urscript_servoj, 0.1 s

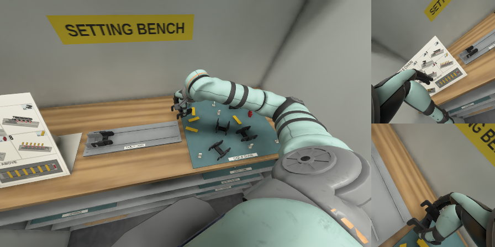R joints 41 62 -34 123 74 -100 88, 475 -238 115, -1 0 -100, 100 -1 -1, 51, tips 12 8 104, 18 70 105, 4 71 105. L joints -19 90 49 142 114 -97 78, 323 339 265, -1 1 -100, -100 -1 1, 81, tips 13 10 103, 18 -89 104, 3 -90 105. Torso joints 280. Base. Head -29 47. Camera 107 -39 541, 53 -33 -78, -48 -87 4
servoj([0.7185, 1.0759, -0.5965, 2.1492, 1.2860, -1.7502, 1.5444]) # right
rq_move(95) # right
set_thumb([0.012, 0.008, 0.104]) # right
set_index([0.018, 0.070, 0.105]) # right
set_middle([0.004, 0.071, 0.105]) # right
servoj([-0.3267, 1.5733, 0.8632, 2.4760, 1.9867, -1.6937, 1.3678]) # left
rq_move(0) # left
set_thumb([0.013, 0.010, 0.103]) # left
set_index([0.018, -0.089, 0.104]) # left
set_middle([0.003, -0.090, 0.105]) # left
set_torso([0.280])
set_base([0.000, 0.000, 0.0000])
set_head([-0.5055, 0.8214])

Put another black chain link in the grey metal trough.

servoj([0.8852, 0.8773, -0.7366, 2.0691, 1.2712, -1.9468, 1.7675]) # right
rq_move(141) # right
set_thumb([0.015, 0.041, 0.096]) # right
set_index([0.017, 0.048, 0.101]) # right
set_middle([0.004, 0.061, 0.103]) # right
servoj([-0.3273, 1.5698, 0.8654, 2.4772, 1.9882, -1.6947, 1.3671]) # left
set_base([0.000, 0.000, 0.0001])
